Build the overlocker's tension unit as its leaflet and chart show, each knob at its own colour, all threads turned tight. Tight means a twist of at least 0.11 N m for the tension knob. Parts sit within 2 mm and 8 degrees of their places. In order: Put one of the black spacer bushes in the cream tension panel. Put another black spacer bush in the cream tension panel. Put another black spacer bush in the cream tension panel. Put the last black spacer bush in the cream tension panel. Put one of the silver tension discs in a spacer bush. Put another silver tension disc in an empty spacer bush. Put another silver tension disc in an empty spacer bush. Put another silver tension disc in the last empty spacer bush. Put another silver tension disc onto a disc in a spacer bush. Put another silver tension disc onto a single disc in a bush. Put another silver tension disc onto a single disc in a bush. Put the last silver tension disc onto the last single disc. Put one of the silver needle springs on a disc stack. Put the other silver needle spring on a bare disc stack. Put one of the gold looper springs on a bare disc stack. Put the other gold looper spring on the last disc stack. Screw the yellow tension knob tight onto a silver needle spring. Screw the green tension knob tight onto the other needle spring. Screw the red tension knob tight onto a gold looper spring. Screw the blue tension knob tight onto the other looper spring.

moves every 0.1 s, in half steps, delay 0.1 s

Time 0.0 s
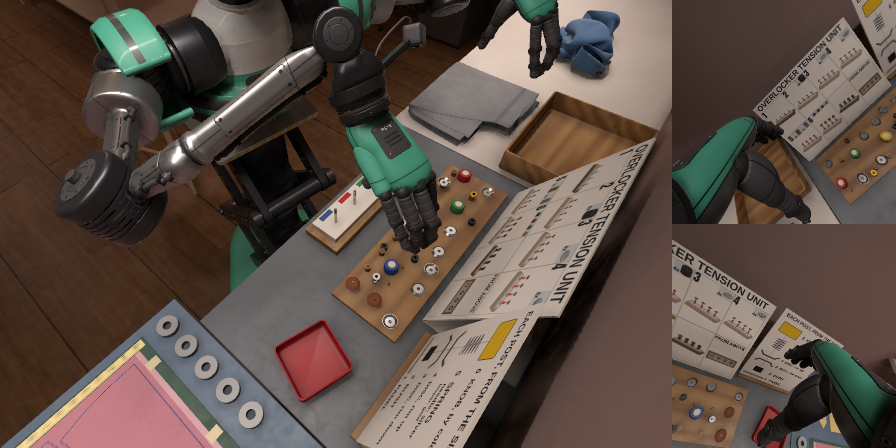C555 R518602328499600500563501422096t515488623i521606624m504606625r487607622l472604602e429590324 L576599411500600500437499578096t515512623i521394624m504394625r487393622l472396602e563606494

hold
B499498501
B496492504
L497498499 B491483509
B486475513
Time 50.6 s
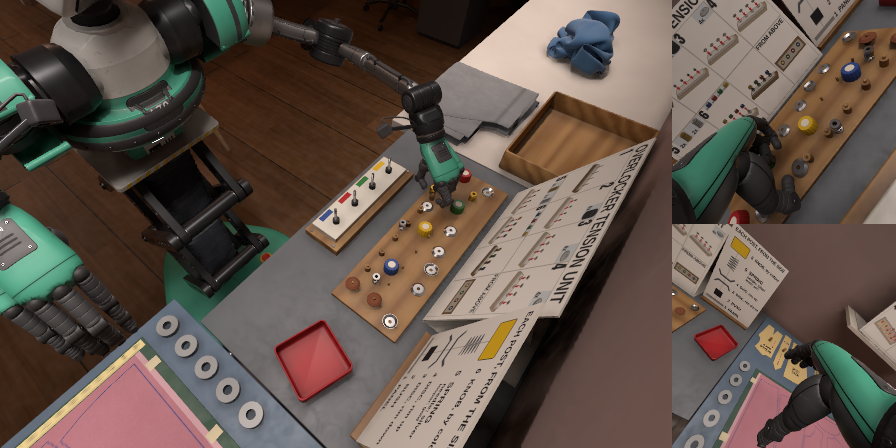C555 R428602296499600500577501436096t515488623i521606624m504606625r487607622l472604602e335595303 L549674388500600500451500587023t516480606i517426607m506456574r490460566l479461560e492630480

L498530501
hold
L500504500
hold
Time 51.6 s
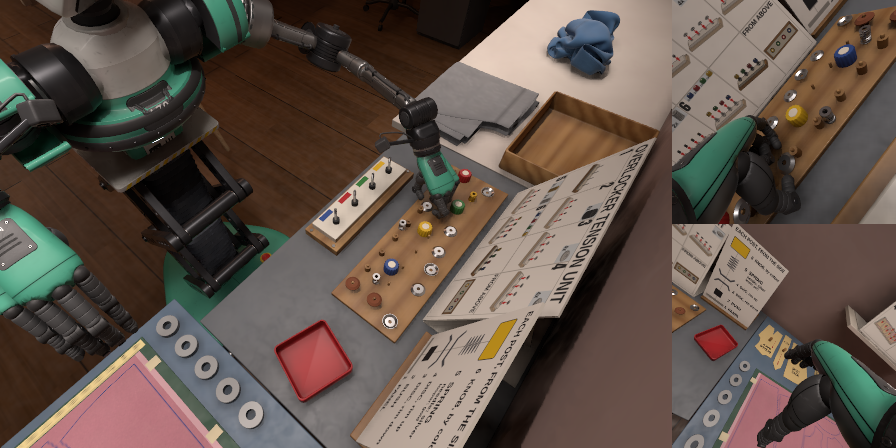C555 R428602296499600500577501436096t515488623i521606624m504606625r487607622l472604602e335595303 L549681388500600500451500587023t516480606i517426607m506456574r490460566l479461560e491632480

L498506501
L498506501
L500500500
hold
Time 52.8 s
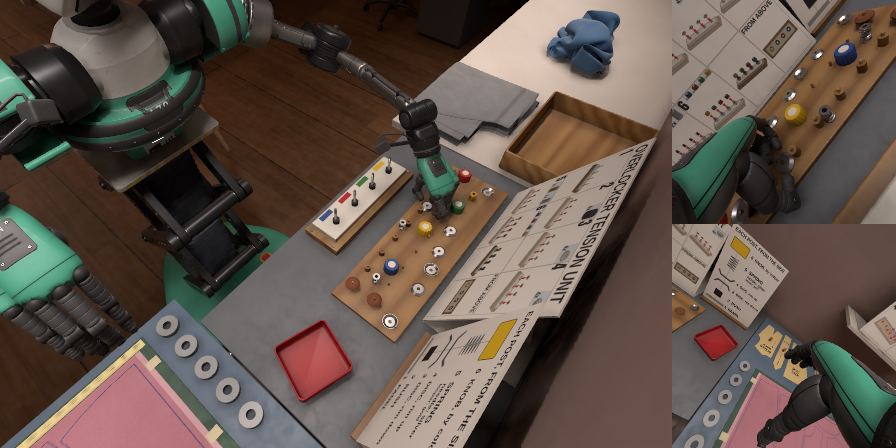C555 R428602296499600500577501436096t515488623i521606624m504606625r487607622l472604602e335595303 L549681388500600499451500587019t517477606i517429608m506456574r490460566l479461560e491632480

Lt500498500i500505500
Li500505500
L500500500t501498500i501505500
Lt500501500i500501500
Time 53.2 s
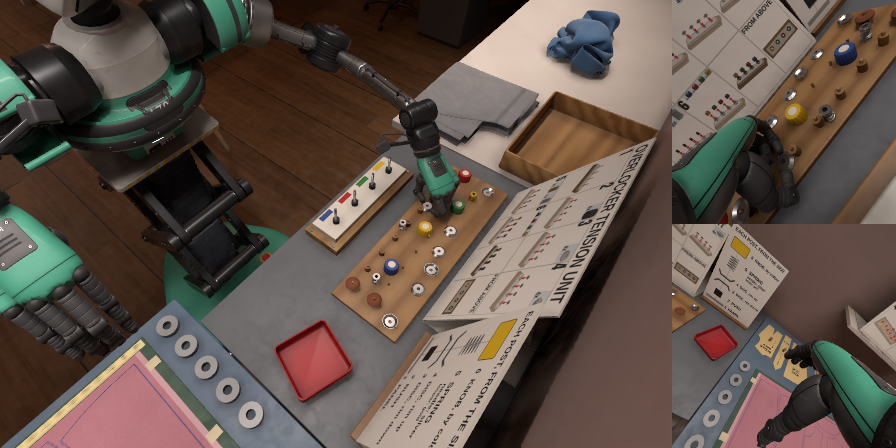C555 R428602296499600500577501436096t515488623i521606624m504606625r487607622l472604602e335595303 L549681388500600499451500587014t517475607i517435608m506456574r490460566l479461560e491632480

Lt500498499i500502499m500500499r500500499l500500499
L500500500t500497498i500503498m500500497r500500497l501500497
L500488500t500495499i501504499
L498474501t500496499m500500497r500500497l501500497
L494452507i501505498m500500497r500500497l500500498
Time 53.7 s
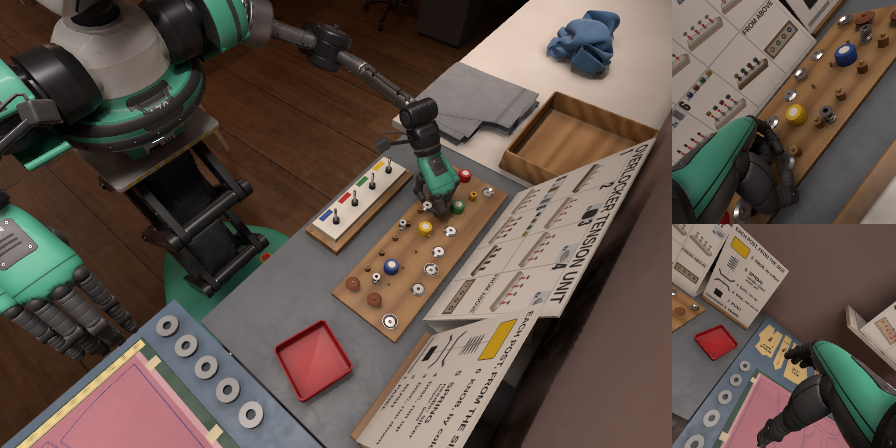C555 R428602296499600501577501436096t515488623i521606624m504606625r487607622l472604602e335595303 L549678389500600500451500587013t517474607i518434608m506456570r490460563l479461556e492631480

L485436517499498503500m500500497r500500497l500500498
L467430535498500505500m500500497r500500497l500499498
L451436554497500508500
L440452570497500508500m500500497r500499498l500499498
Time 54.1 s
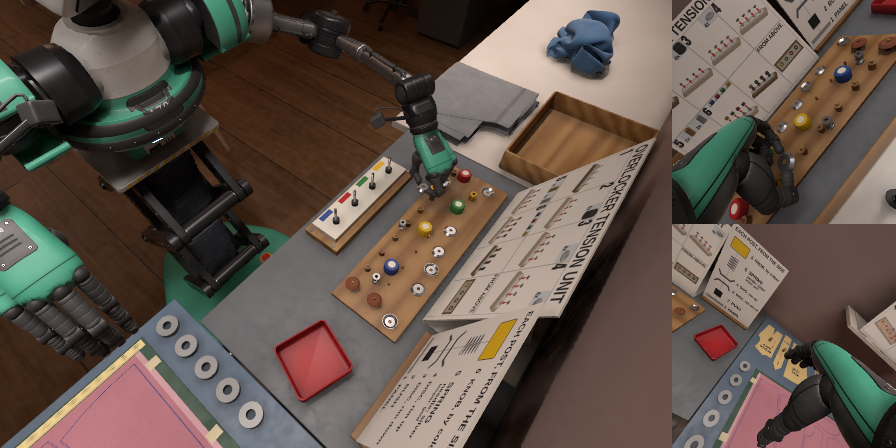C555 R428602296499600501577501436096t515488623i521606624m504606625r487607622l472604602e335595303 L543665396497600498450500587013t517474607i518434608m506456567r490460560l479460554e491624491

L435466574
L439482563498502505500
L450492548499502507500m500499499r500499499l500499499
L467498531
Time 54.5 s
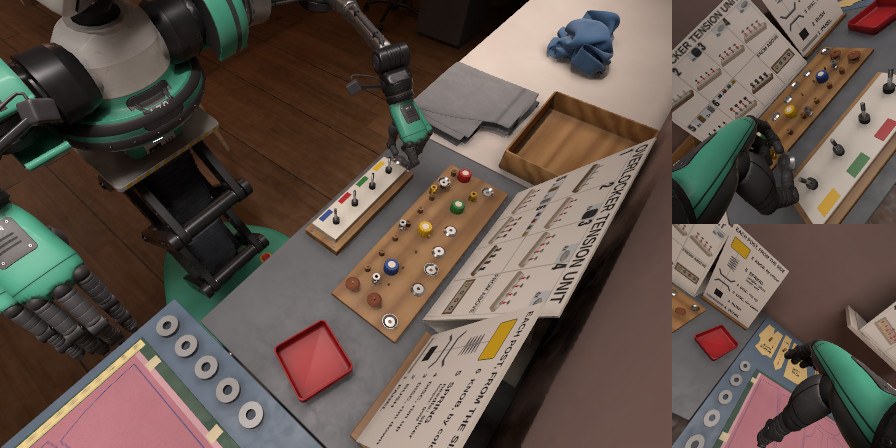C555 R428602296499600501577501436096t515488623i521606624m504606625r487607622l472604602e335595303 L530660409494600496451500587013t517474607i518435608m506456565r490459558l478459552e485599507

L483500516
L494500507499500503500r499499499
hold
L501500502
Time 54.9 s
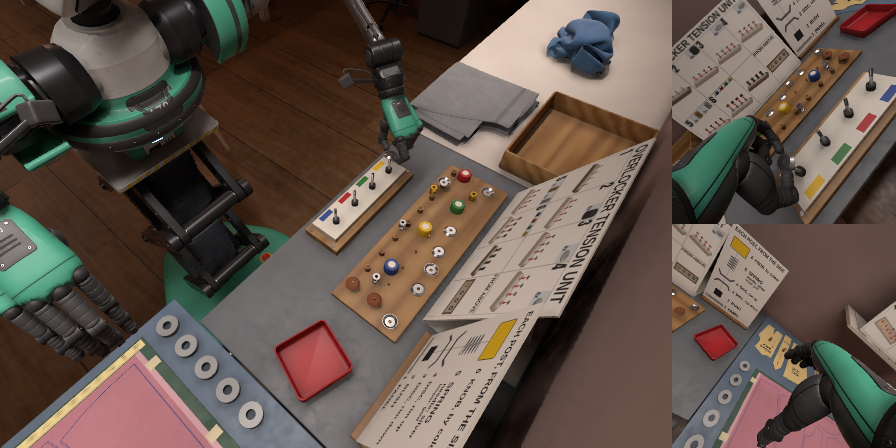C555 R428602296499600501577501436096t515488623i521606624m504606625r487607622l472604602e335595303 L528660411493600496451500587014t517474607i518435608m506455564r490458557l478459552e484591508

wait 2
L501502502
L499504503
L499508503
L498508501
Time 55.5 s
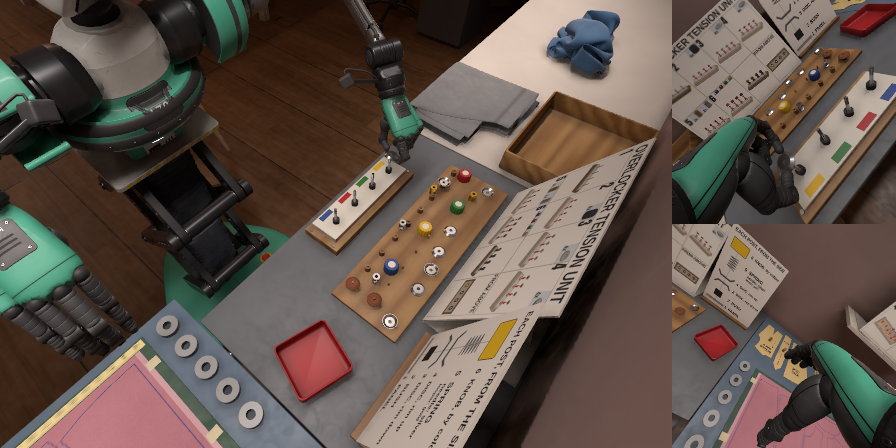C555 R428602296499600500577501436096t515488623i521606624m504606625r487607622l472604602e335595303 L528661411493600496451500587014t517474607i518435608m506455564r490458557l478459552e484591508

L500508500
L500506500
L500508500
L498510501
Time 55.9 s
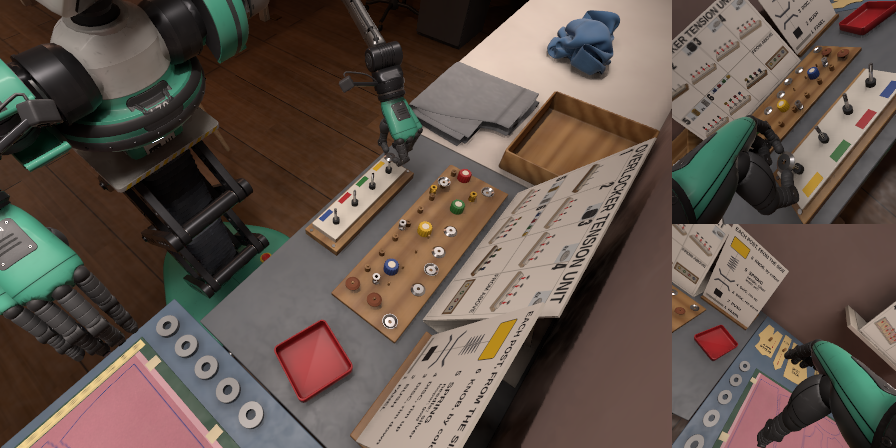C555 R428602296499600500577501436096t515488623i521606624m504606625r487607622l472604602e335595303 L528663411493600496451500587014t517474607i518435608m506455564r490458557l478459552e484592508

L498510501
L500510500
L500512500
L500512500
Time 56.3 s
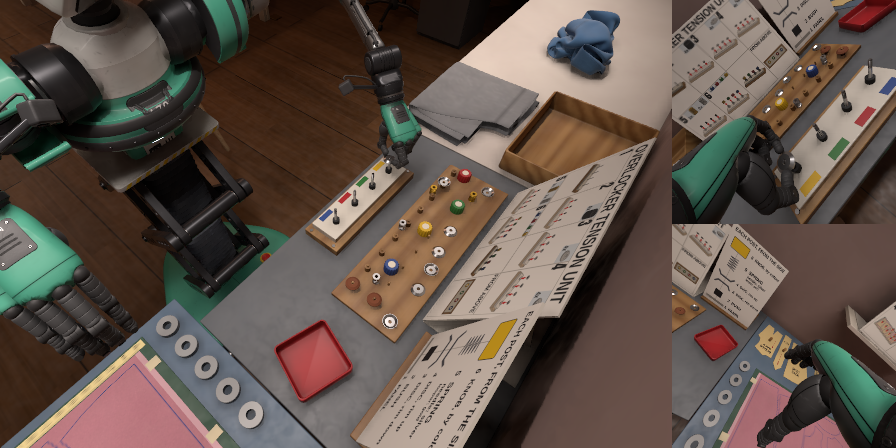C555 R428602296499600500577501436096t515488623i521606624m504606625r487607622l472604602e335595303 L528665411493600496451500587014t517474607i518435608m506455564r490458557l478459552e484594508

L500510500
L500510500
L500510500
L500512500
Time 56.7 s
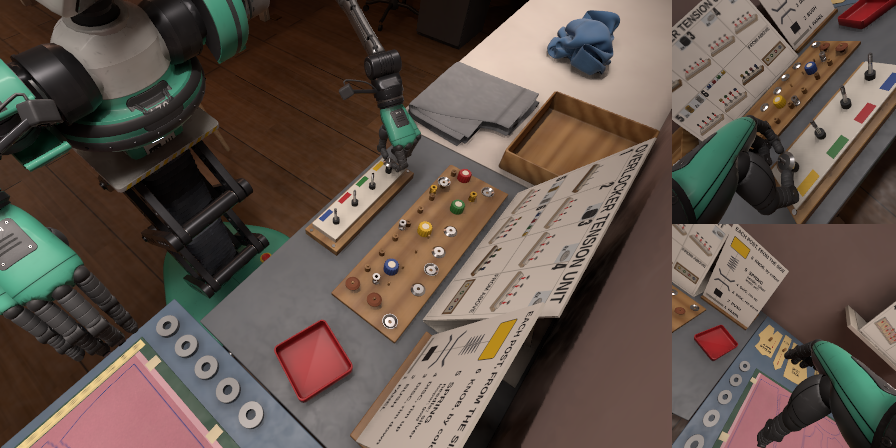C555 R428602296499600500577501436096t515488623i521606624m504606625r487607622l472604602e335595303 L528668411493600496451500587014t517474607i518435608m506455564r490458557l478459552e485596508

L501512502
L501510502
L500510500
L500510500
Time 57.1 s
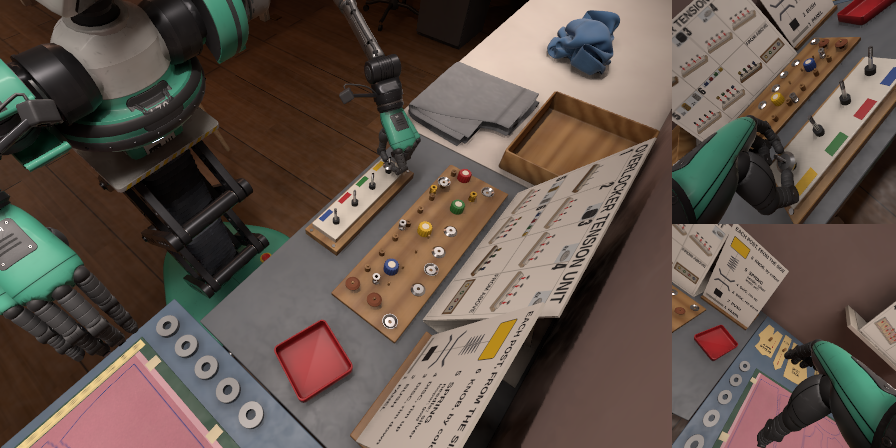C555 R428602296499600500577501436096t515488623i521606624m504606625r487607622l472604602e335595303 L528670412493600496451500587014t517474607i518435608m506455564r490458557l478459552e485598507

L500510500
L500506500
L500504500
hold
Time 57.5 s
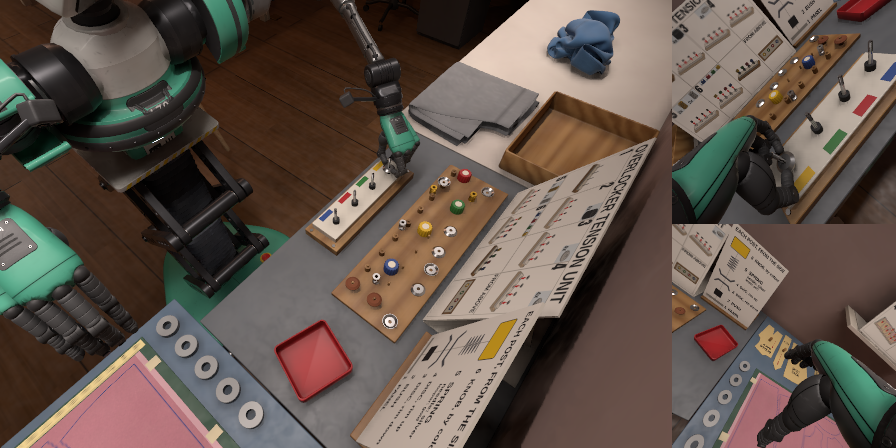C555 R428602296499600500577501436096t515488623i521606624m504606625r487607622l472604602e335595303 L528672412492600496451500587014t517474607i518435608m506455564r490458557l478459552e485599507

hold
hold
Lt500498499i500503499
L500500500t500499500i500501500
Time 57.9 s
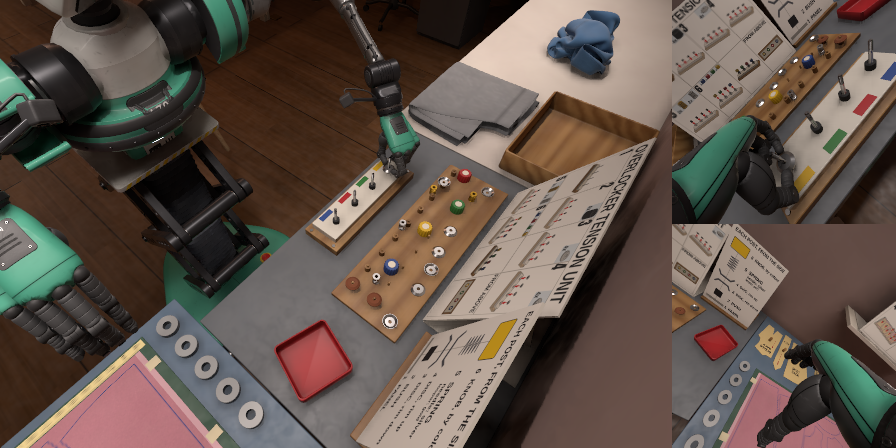C555 R428602296499600500577501436096t515488623i521606624m504606625r487607622l472604602e335595303 L528672412493600496451500587014t517474607i517434608m506455564r490458557l478459552e485599507

Lt500501500i500499500
L500498500t500502500i500498500
L500496500t500503500i500497500
L500490500t499507501i499493500m500501504r500500502l501502502
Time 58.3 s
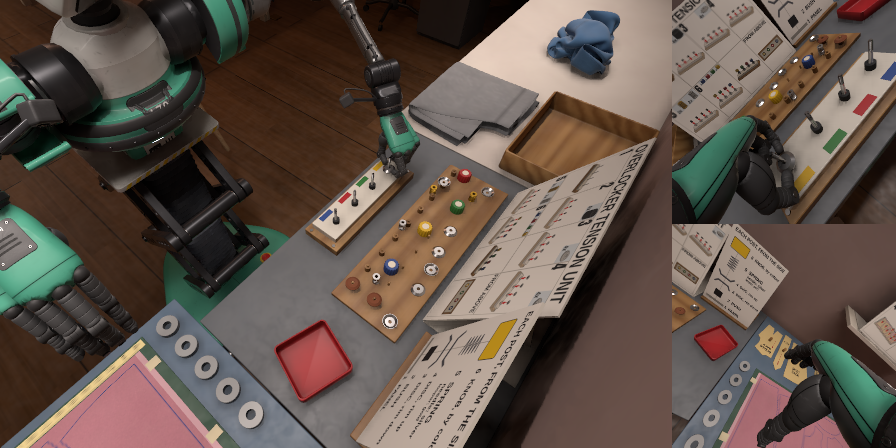C555 R428602296499600500577501436096t515488623i521606624m504606625r487607622l472604602e335595303 L528672412493600496451500587017t517476607i517433608m506455564r490458557l478459552e485599507

L498472501t499504499m500501507r501503504l501502503
L500454496500498500500t500502499m500501507r500501506l501502503
L516444476500494500500m500500505l500501505
L537446457501488497500m500500503r500499503e513602473
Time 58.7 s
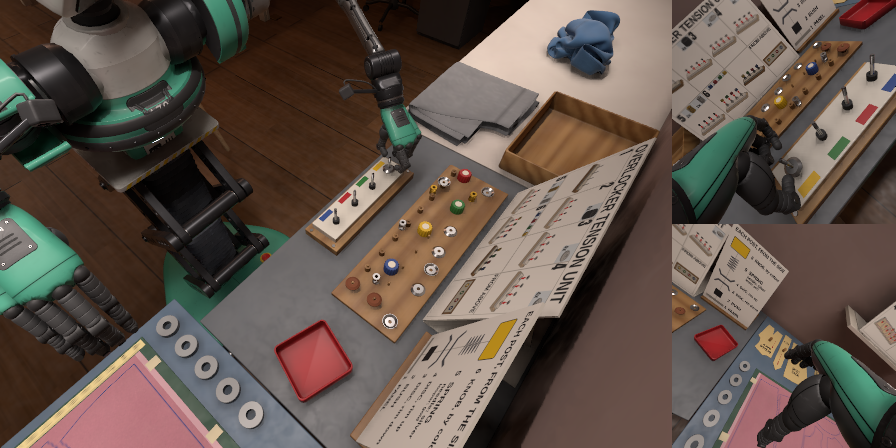C555 R428602296499600500577501436096t515488623i521606624m504606625r487607622l472604602e335595303 L529664409493600496449500586023t516480607i516427608m506457572r490460563l479461556e485599507

L555466439503482497500r500500502e524640436
L565488422503480497500m500500501r500500502l500500502e534628402
L568504412503480497500
L566512413504478494500r500500501
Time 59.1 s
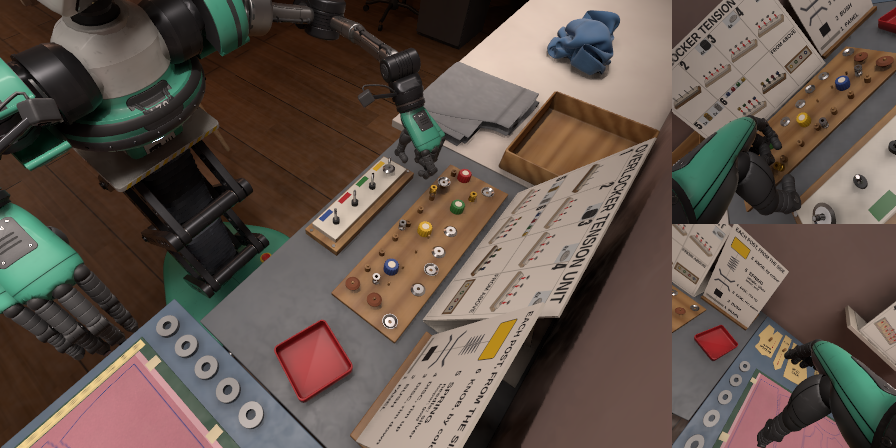C555 R428602296499600500577501436096t515488623i521606624m504606625r487607622l472604602e335594303 L542660394495600497438499578023t517480606i516427608m506457574r490459565l478461559e491624489

L566516413504478494500
L563518416504480494500
L555518428504482494500
L546516443502486495500
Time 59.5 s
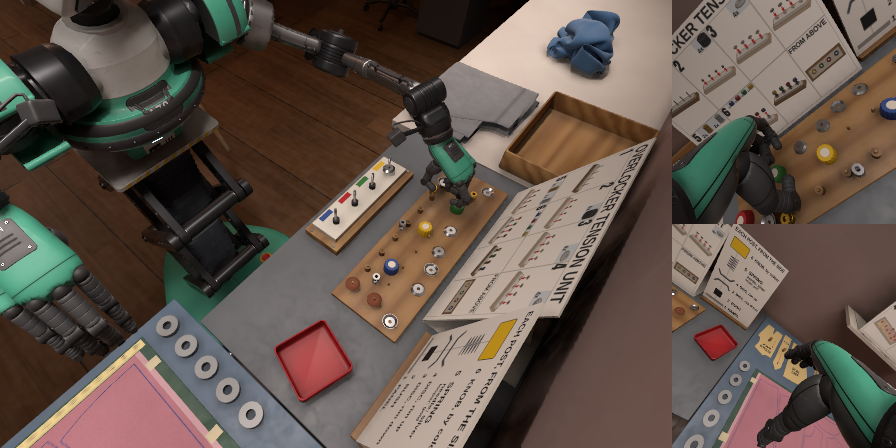C555 R428602296499600500577501436096t515488623i521606624m504606625r487607622l472604602e335594303 L556663377498600500427498568023t517480606i516427608m506457574r490459566l478461560e496630465

L532510461500490496500
L518506480500494496500
L508502493
hold
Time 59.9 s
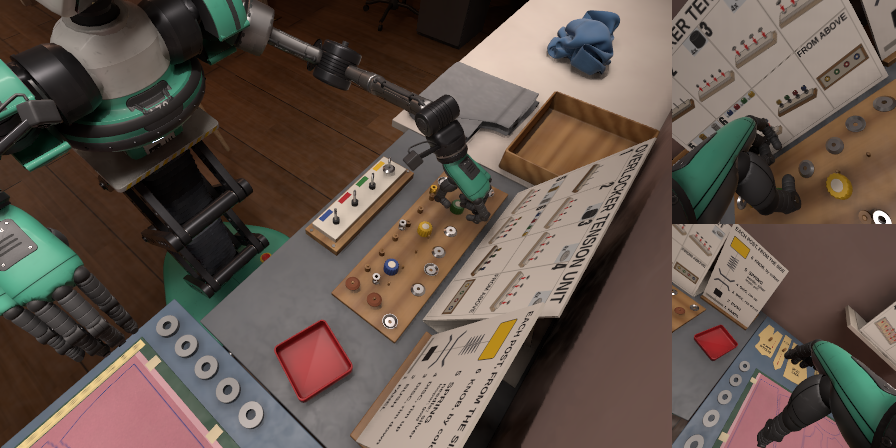C555 R428602296499600500577501436096t515488623i521606624m504606625r487607622l472604602e335594303 L560665371499600500424499565023t517480606i516427608m506457574r490459566l478461560e497630457

hold
hold
L499530498
L499558498
L499570498
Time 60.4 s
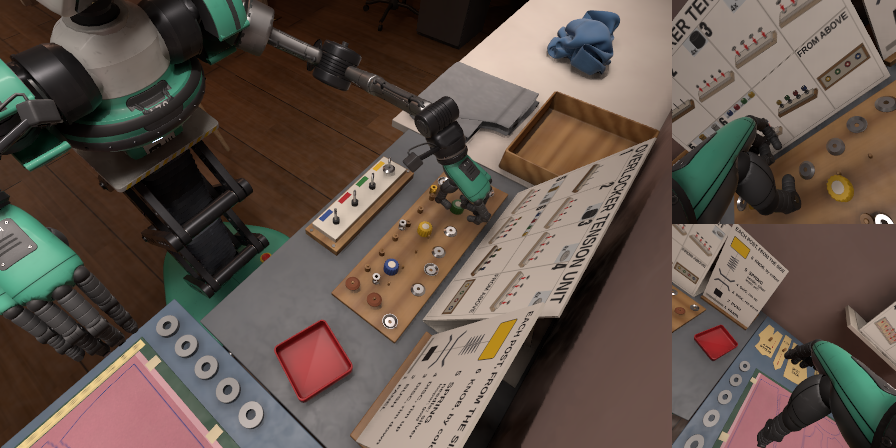C555 R428602296499600500577501436096t515488623i521606624m504606625r487607622l472604602e335594303 L560669371500600500424500565023t517480606i516427608m506457574r490459566l478461560e496632457

L499562498
L498546501
L500524500
L500508500
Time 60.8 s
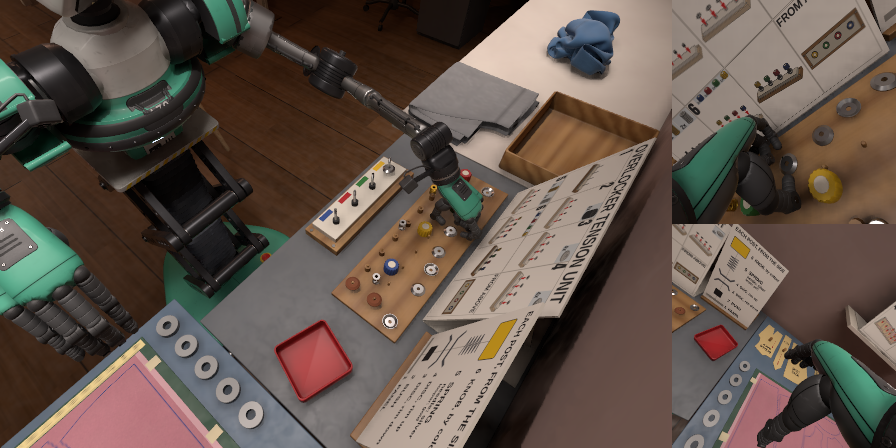C555 R428602296499600501577501436096t515488623i521606624m504606625r487607622l472604602e335594303 L560680371500600500424500565023t517480606i516427608m506457574r490459566l478461560e494635456

L498502501
Lt500497500i500503500
Lt501495500i501505500
Li501505500
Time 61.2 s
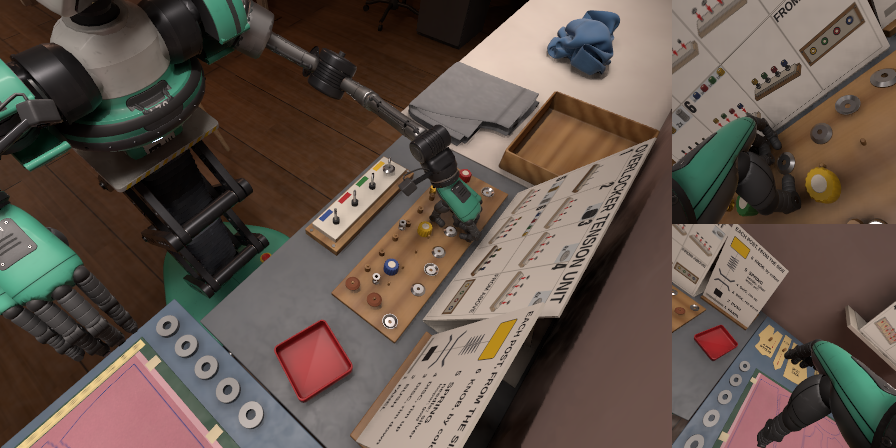C555 R428602296499600500577501436096t515488623i521606624m504606625r487607622l472604602e335594303 L560681371500600500424500565021t517478607i517428608m506457574r490459566l478461560e494635457

Lt500497500i501505500
Lt500498500i501505500
Li500505500
Lt500498500i500505500
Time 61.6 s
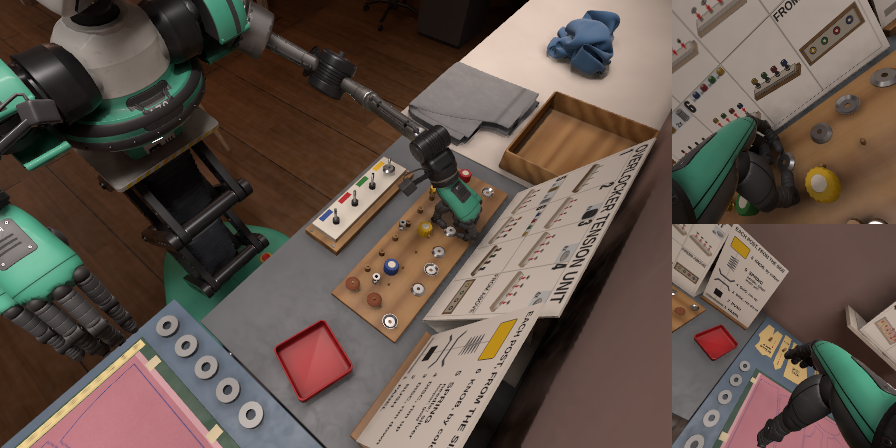C555 R428602296499600500577501436096t515488623i521606624m504606625r487607622l472604602e335594303 L560681371500600500424500565014t517474607i518434608m506457574r490459566l478461560e494635457

Lt500500499i500502499
Lt500497498i501503498m500500497r500500497l501499498
hold
Lt500495498i501505498m500500497r500500497l501499497
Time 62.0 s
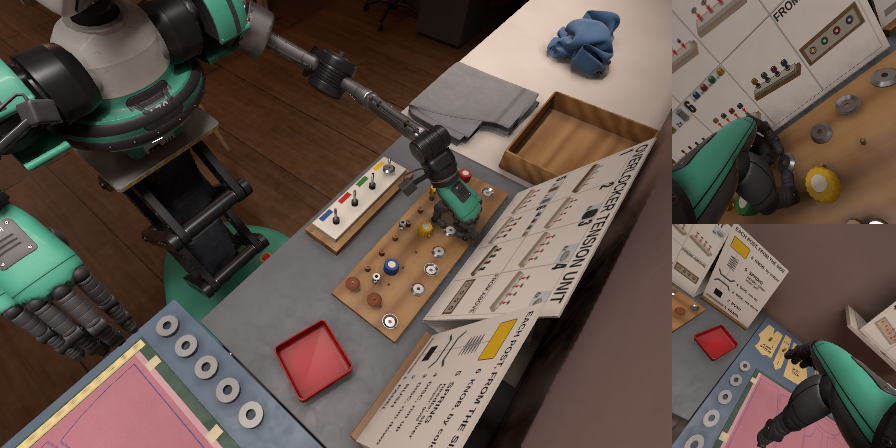C555 R428602296499600500577501436096t515488623i521606624m504606625r487607622l472604602e335594303 L560681371500600500424500565013t518474607i518434608m506457571r490459563l479461558e494635457

Lm500500497r500500497
Lm500500497l500500498
Lm500500497r500500497l500500498
hold
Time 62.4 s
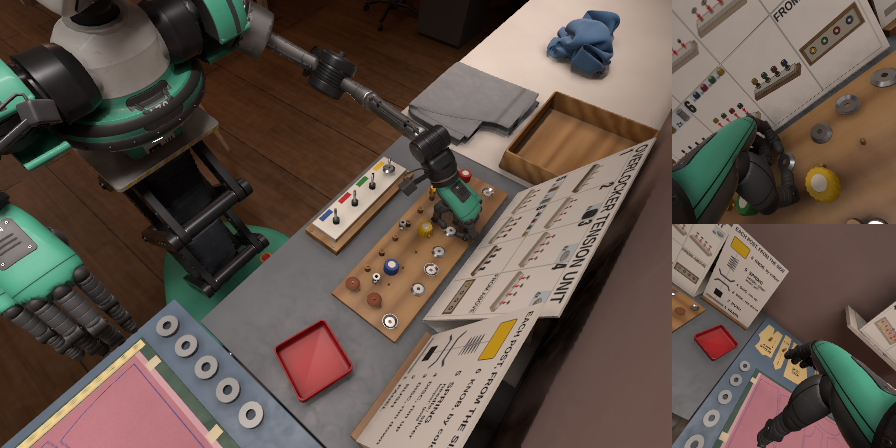C555 R428602296499600500577501436096t515488623i521606624m504606625r487607622l472604602e335594303 L560681371500600500424500565013t518474607i518434608m506456568r490459560l479460555e494635457

L500498500m500500497r500499497l500499498
L500488500
L498474501
L490456506m500499499r500499499l500499499
L476444516498500501500
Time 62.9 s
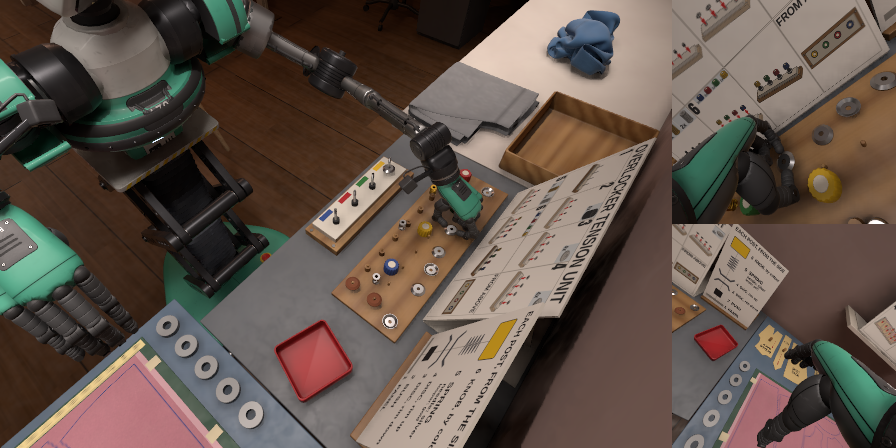C555 R428602296499600501577501436096t515488623i521606624m504606625r487607622l472604602e335594303 L560677371500600500424500565013t518473607i518434608m506456565r490459558l478459553e494634458

L456442531496500501500e503488555
L437448543497500503500e499488572
L425458550497500503500
L421468551498500505500
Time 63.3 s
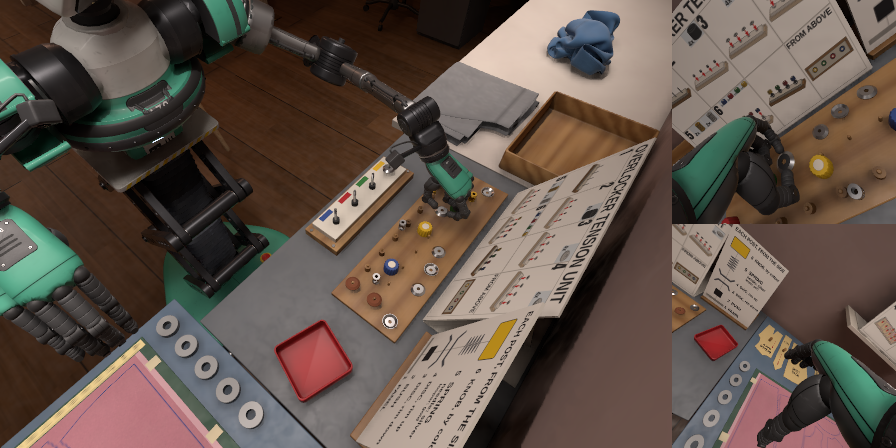C555 R428602296499600501577501436096t515488623i521606624m504606625r487607622l472604602e335595303 L547665379499600497424501564013t518473607i518434608m506456565r490458557l478458553e494632472

L420476552498500505500
L416484553498502505500
L417490555498502505500
L418492555498500505500
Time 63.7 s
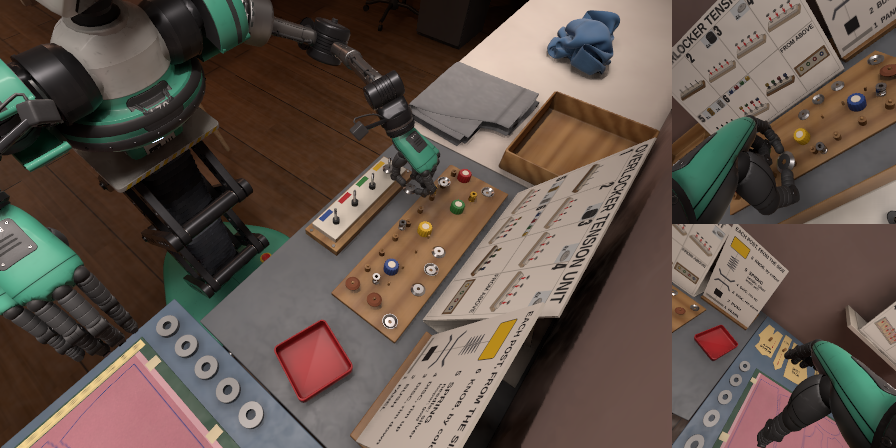C555 R428602296499600501577501436096t515488623i521606624m504606625r487607622l472604602e335595303 L530661391497600495424501565014t518473607i518434608m506456565r490458557l478458553e489627490

L430496546498500505500
L447500534
L467502520499500503500
L482500509499500503500
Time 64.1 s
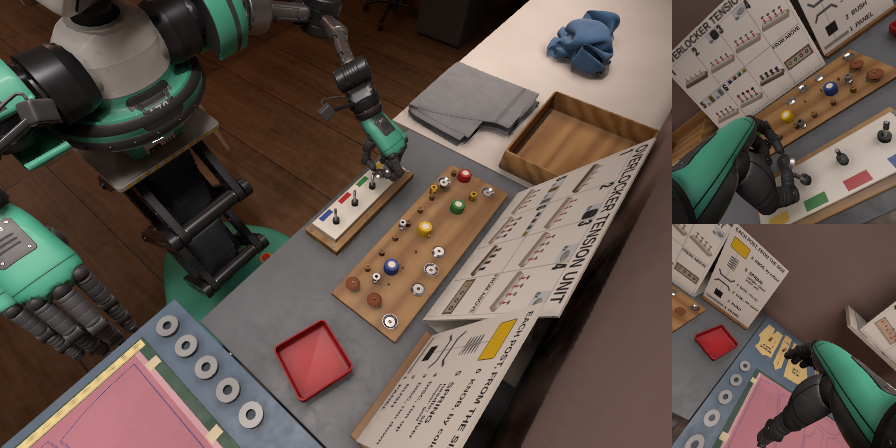C555 R428602296499600501577501436096t515488623i521606624m504606625r487607622l472604602e335595303 L518660398496600493424501564014t518473607i518434608m506456565r490458557l478458553e486617501

L493500505
hold
hold
Lt499497498i501507497
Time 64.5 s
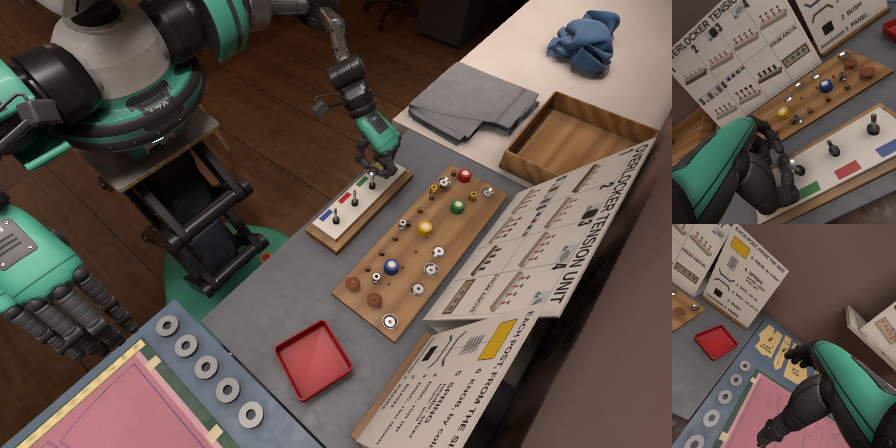C555 R428602296499600500577501436096t515488623i521606624m504606625r487607622l472604602e335595303 L517661399495600493424500564014t518473607i518434608m506456565r490458557l478458553e486616502

hold
hold
L498502501
L498504501
L499506503
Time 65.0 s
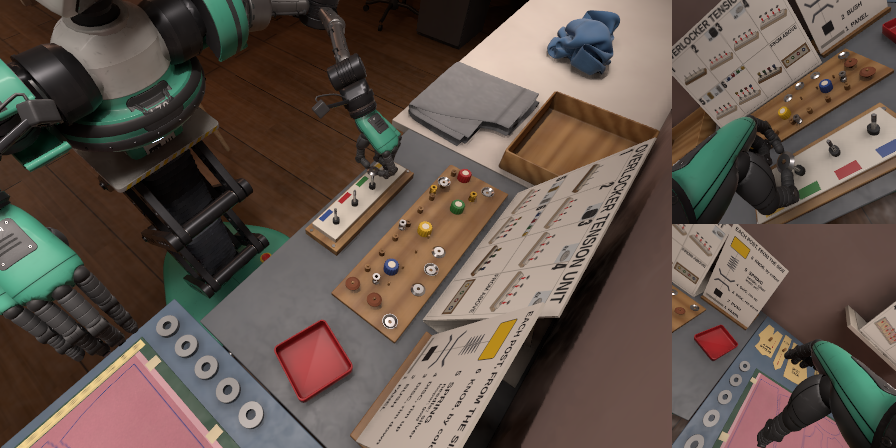C555 R428602296499600500577501436096t515488623i521606624m504606625r487607622l472604602e335595303 L517661399495600493424500564014t517473607i518434608m506456565r490458557l478458553e486616502

L501506502
L500508500
L500508500
L500508500
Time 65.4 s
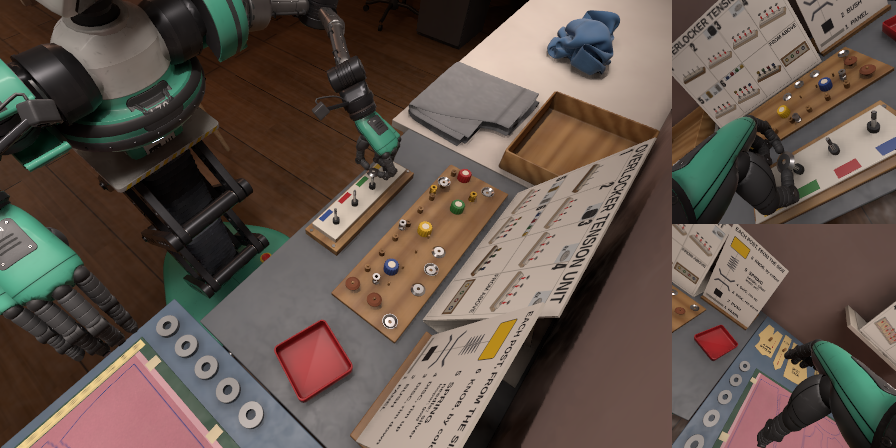C555 R428602296499600500577501436096t515488623i521606624m504606625r487607622l472604602e335595303 L517662399495600493424500565014t517473607i518434608m506456565r490458557l478458553e485616502

L500510500
L498512501
L498512501
L500510500
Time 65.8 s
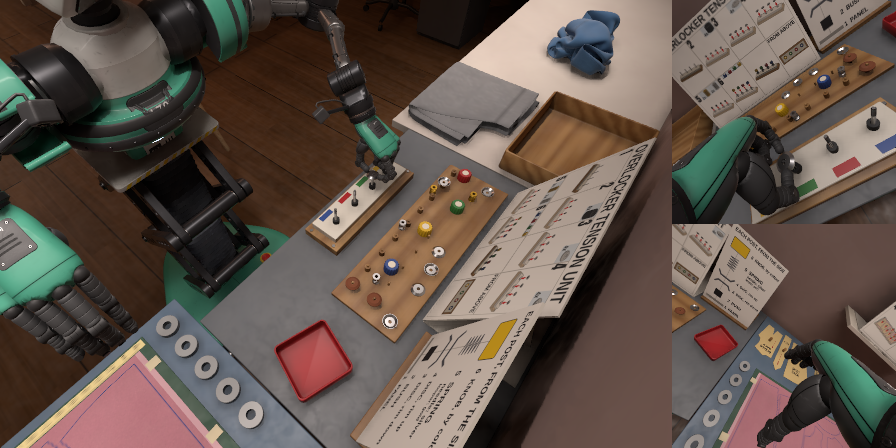C555 R428602296499600500577501436096t515488623i521606624m504606625r487607622l472604602e335595303 L517665399495600493424500565014t517473607i518434608m506456565r490458557l478458553e485617502

L500510500
L500510500
L500510500
L500512500
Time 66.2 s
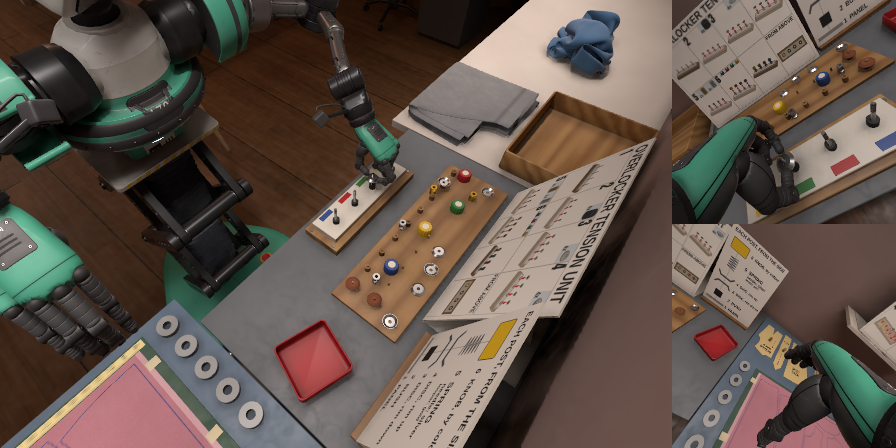C555 R428602296499600500577501436096t515488623i521606624m504606625r487607622l472604602e335595303 L517667399495600493424500564014t517473607i518434608m506456565r490458557l478458553e485618502

L500512500
L500510500
L500510500
L500510500
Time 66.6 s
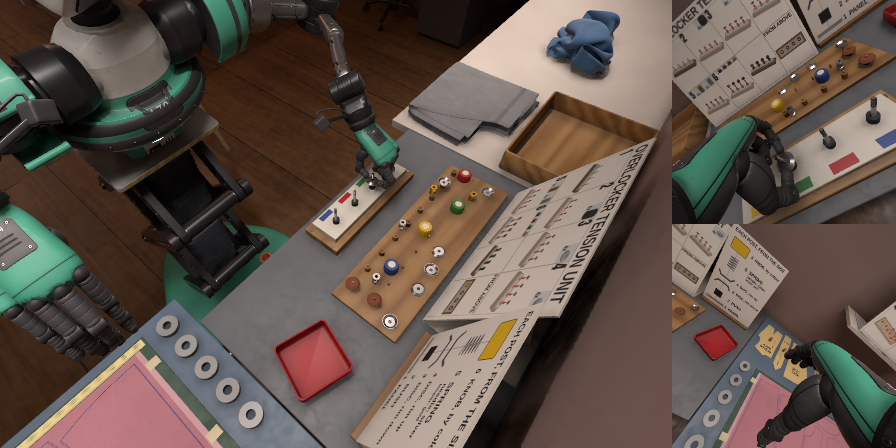C555 R428602296499600500577501436096t515488623i521606624m504606625r487607622l472604602e335595303 L517670399495600493424500565014t517473607i518434608m506456565r490458557l478458553e484619502

L500510500
L498510501
L498508501
hold
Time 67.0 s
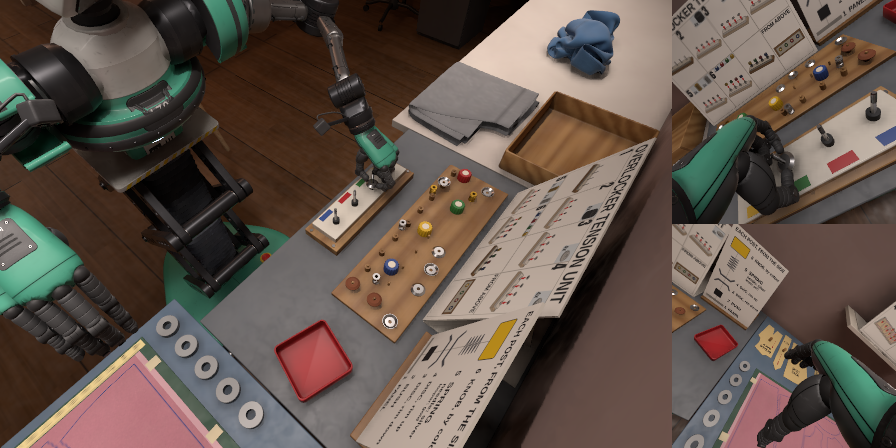C555 R428602296499600500577501436096t515488623i521606624m504606625r487607622l472604602e335595303 L517672399495600493424500565014t517473607i518434608m506456565r490458557l478458553e484620502

hold
hold
L501502502t500499500i501504499
Lt500500499i500501500
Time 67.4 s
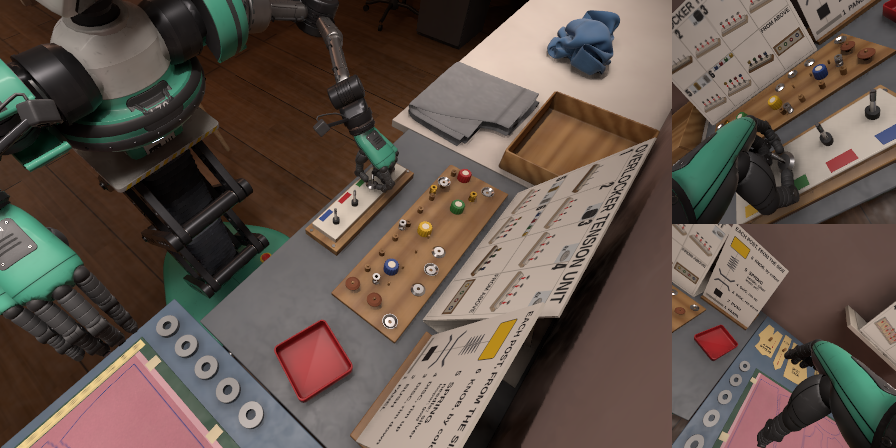C555 R428602296499600500577501436096t515488623i521606624m504606625r487607622l472604602e335595303 L517672399495600493424500565014t517473607i518434608m506456565r490458557l478458553e484620502

L500500500t500501500i500499500
Lt500502500i500498500
L500496500t500503500i500497500
L500488500t499506500i499493499m500501503r500500502l500501502e504488500
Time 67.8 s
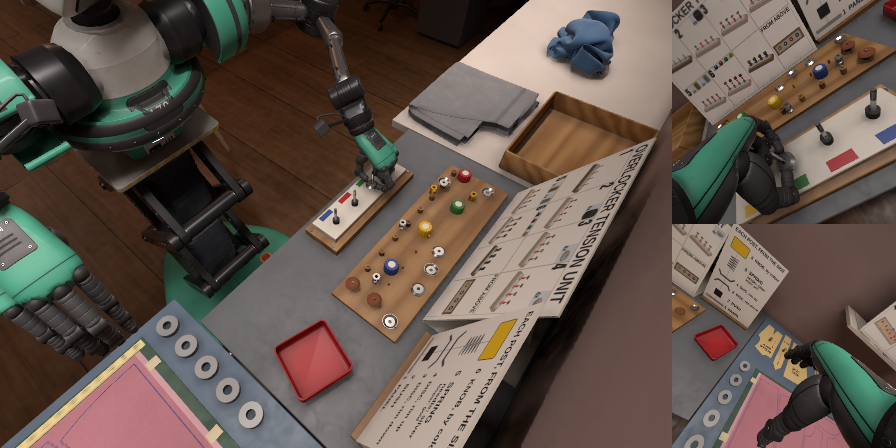C555 R428602296499600500577501436096t515488623i521606624m504606625r487607622l472604602e335595303 L517672399495600493424500564016t517476607i518432608m506456565r490458557l478458553e484620502

L500470500t499504500m500500506r500500504l500502504
L503454497m500501507r500501503l500500503
L521444477502496499500m500500506r500501502l501501504
L540444454502490499500r500500502l501501503
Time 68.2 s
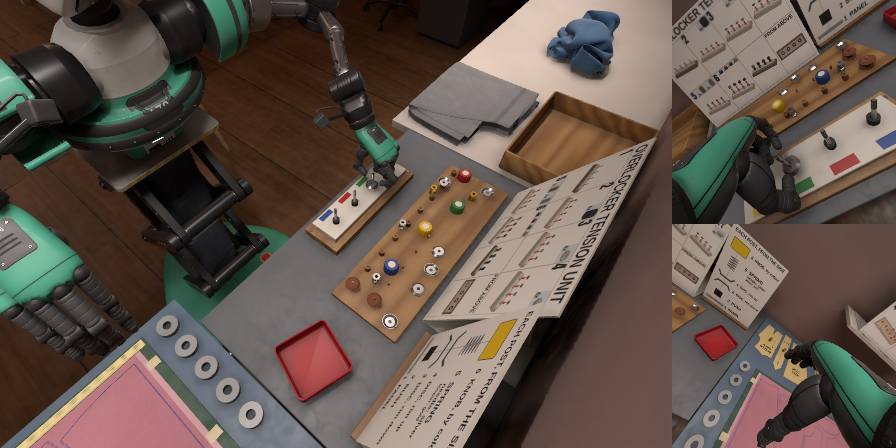C555 R428602296499600500577501436096t515488623i521606624m504606625r487607622l472604602e335595303 L518665398495600494423500564023t516480607i517427607m506457571r490458561l478460556e486620500

L557466432504486499500r500500502l501501503
L567490419506486498500m500500501r500500502
L571504413505486496500r500500502
L571512413505484496500
